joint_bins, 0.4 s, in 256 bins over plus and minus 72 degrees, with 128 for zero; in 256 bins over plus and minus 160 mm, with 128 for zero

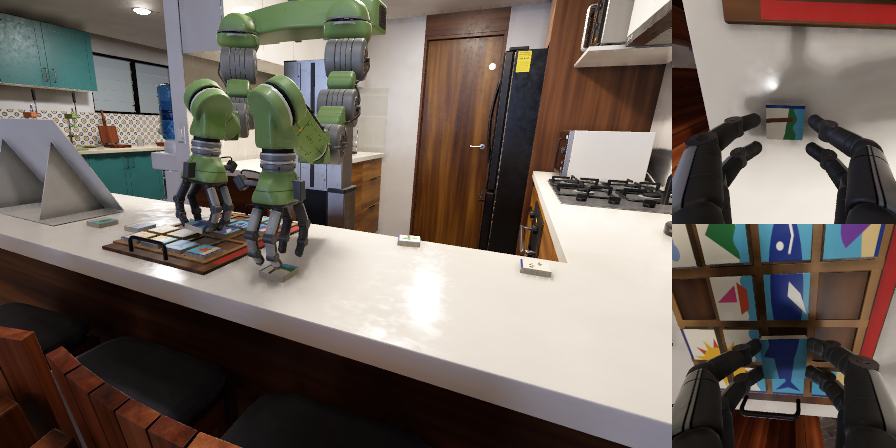R joints -33 24 47 32 127 128 76, 553 76 1013, 6 -10 -99, 0 99 -10, 46, tips 19 -31 146, 18 31 146, -18 31 146, -18 -31 146. L joints 13 35 11 64 124 143 111, 610 320 1003, 0 0 -100, -100 -1 0, 52, tips 18 34 147, 18 -34 146, -18 -34 146, -18 35 147. Torso joints 826. Base. Camera 1120 675 1225, -87 -42 -26, -44 90 2

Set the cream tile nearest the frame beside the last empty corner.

128 131 122 127 130 124 131 64 128 128 128 128 128 128 128 128 128 128 128 128 128 127 125 129 132 122 133 121 128 131 128 128 124 129 128 124 129 128 130 128 128 128 128 128
